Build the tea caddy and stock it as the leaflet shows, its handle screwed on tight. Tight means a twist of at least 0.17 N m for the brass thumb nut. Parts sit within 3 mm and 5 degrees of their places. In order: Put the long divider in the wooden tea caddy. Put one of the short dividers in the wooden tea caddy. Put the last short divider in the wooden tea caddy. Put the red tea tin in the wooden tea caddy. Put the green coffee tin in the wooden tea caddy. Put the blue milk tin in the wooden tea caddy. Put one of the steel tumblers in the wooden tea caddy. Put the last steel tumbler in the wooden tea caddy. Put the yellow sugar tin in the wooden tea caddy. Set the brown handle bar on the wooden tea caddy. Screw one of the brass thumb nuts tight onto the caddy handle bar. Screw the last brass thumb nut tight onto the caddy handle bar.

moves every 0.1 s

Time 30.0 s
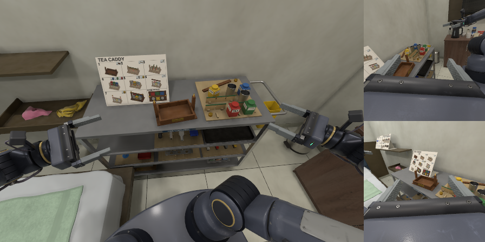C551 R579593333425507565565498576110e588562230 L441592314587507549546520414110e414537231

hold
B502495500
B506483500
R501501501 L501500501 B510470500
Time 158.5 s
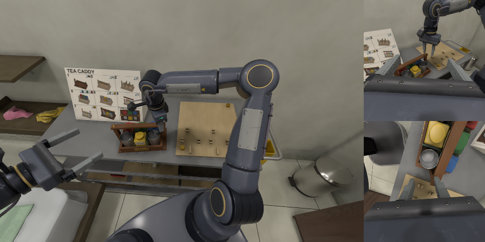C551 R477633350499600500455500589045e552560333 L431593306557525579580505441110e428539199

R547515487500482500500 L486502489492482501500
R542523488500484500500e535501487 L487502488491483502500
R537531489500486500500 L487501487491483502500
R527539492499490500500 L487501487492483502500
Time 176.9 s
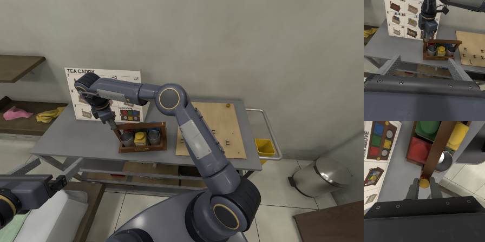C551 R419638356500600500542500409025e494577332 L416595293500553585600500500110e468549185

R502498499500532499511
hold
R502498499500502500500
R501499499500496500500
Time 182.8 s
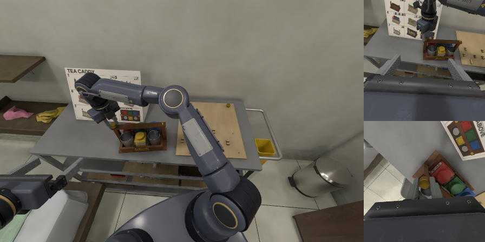C551 R418638356499600500571500570025e495582336 L416595292500553585600500500110e468549185

R503498499500555499500
R503498498500556499500
R502498498500555500500
R502498498500555500500
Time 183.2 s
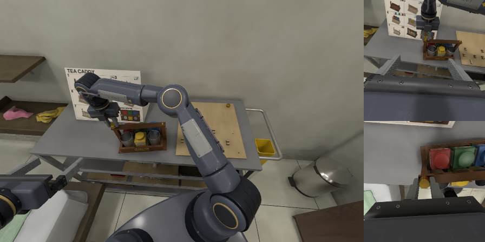C551 R419638356500600500600500506025e494580335 L416595292500553585600500500110e468549185

R502498499500554500500
R502498499500554500500
R502498499500554500500
R502498499500555500500
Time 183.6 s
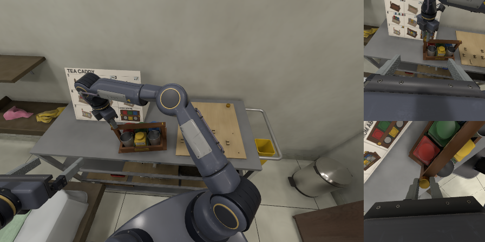C551 R419638356500600500567500425025e494578333 L416595293500553585600500500110e468549185

R501498499500551500514e497493493
R501498499500532500510
R501498499500512500500
R502499500500502500500
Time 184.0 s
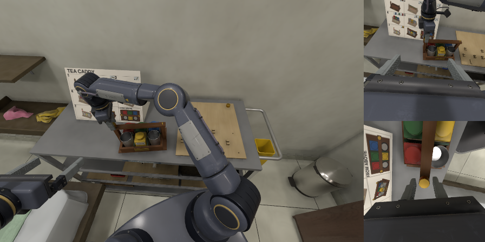C551 R419638356500600500524500403039e493576331 L416595293500553585600500500110e468549185

R501500500500496500500
R501500499500477500500
R501499499500457500500
R501499499500447500500
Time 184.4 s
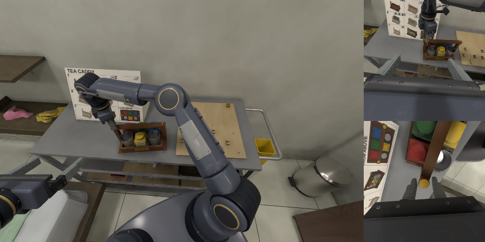C551 R419638356500600500545500410035e493577332 L416595293500553585600500500110e468549185

R501499499500446500500
R501500499500446500500
R501500500500446500500
R501499500500445500500
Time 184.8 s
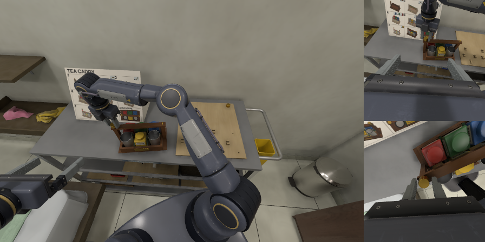C551 R419638356500600500598500479035e494579334 L416595293500553585600500500110e468549185

R501499499500444500500
R501499499500444500500
R501500499500445500500
R501499500500445500500
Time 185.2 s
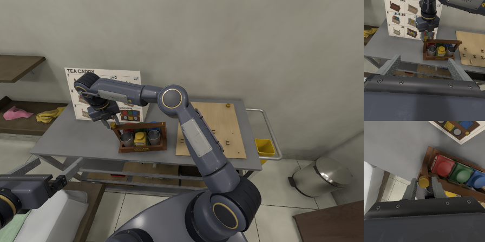C551 R419638356500600500582500557035e494582335 L416595293500553585600500500110e468549185

R501499499500446500500
R501499499500445501500
R501499499500446500500
R501499500500445500500
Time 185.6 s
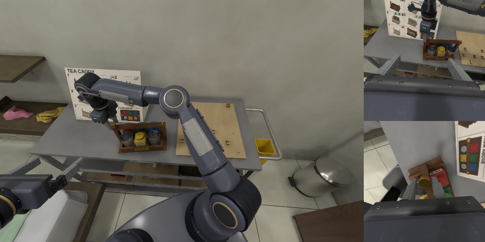C551 R419638356500600500515499599035e494584337 L416595293500553585600500500110e467549185

R501499500500446500500
R501500499500445500500
R501500499500446500500
R501499499500445500500
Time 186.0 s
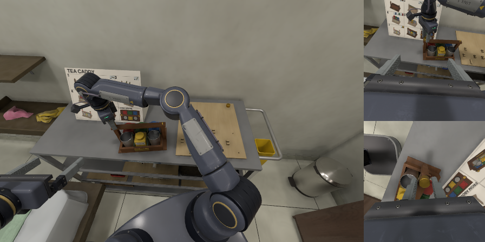C551 R419638356500600501448500585035e495586338 L416595293500553585600500500110e468549185

R501499500500445500500
R501499499500446500500
R501499499500445500500
R501499499500445500500
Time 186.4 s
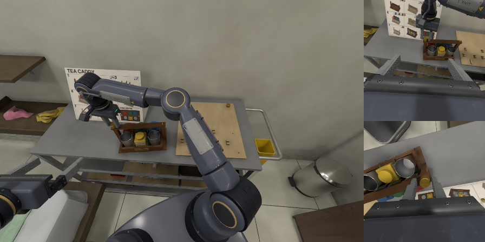C551 R419638356500600501401500511035e495587338 L416595293500553585600500500110e468549185

R501500500500446500500
R501500500500444500500
R501499499500449500500
R501499499500468499500
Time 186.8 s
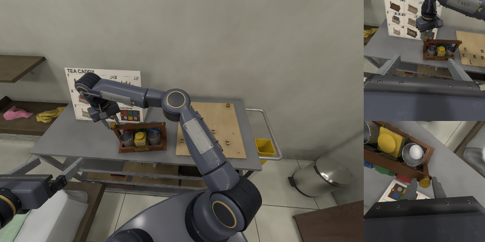C551 R419638356500600500422500437035e495589339 L416595293500553585600500500110e468549185

hold
R501499499500498500500
hold
R501499500
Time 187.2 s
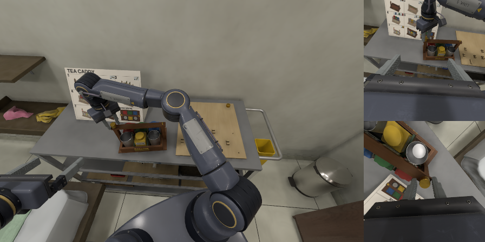C551 R419638356500600500429500429035e495589339 L416595293500553585600500500110e468549185

hold
hold
R500500499
R500500499500500500486
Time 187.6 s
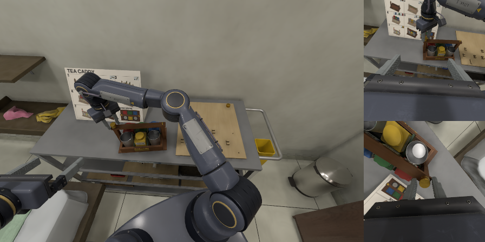C551 R419638356500600500429500430035e494589339 L416595293500553585600500500110e468549185

hold
R501500499
hold
hold
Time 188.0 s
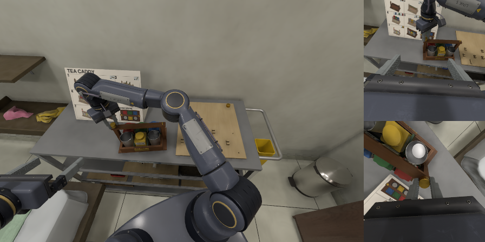C551 R418638356500600500429500430025e494589339 L416595293500553585600500500110e468549185

hold
R501499499500504500500
R501499499500523500495
R501499499500543500500
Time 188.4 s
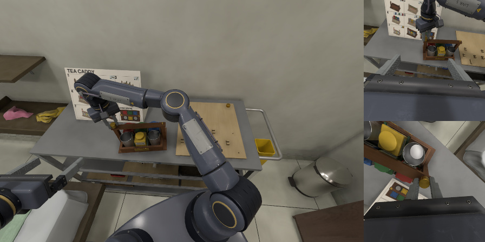C551 R418638356500600500415500447025e494589339 L416595293500553585600500500110e468549185

R501499500501553500500
R501499500501555500500
R501499500500555500500
R501499499500555500500
